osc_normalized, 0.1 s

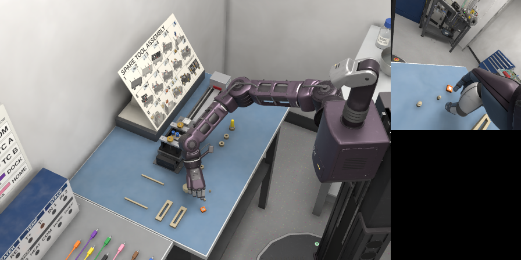R 489 -76 901, -3 3 -100, -16 99 3, 16, tips 13 19 104, 13 59 105, 5 37 62, -9 34 56, -18 33 50. Base. Camera 531 916 2391, -2 -66 -75, -100 5 -2

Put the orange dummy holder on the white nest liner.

[-0.008, 0.065, -0.031, 0.002, -0.008, 0.113, 0.59, 0.000, 0.000, 0.000, 0.000, 0.000, 0.000, 0.000, 0.000, 0.000, 0.000, 0.000, 0.000, 0.000, 0.000, 0.000, 0.000, 0.000, 0.000]
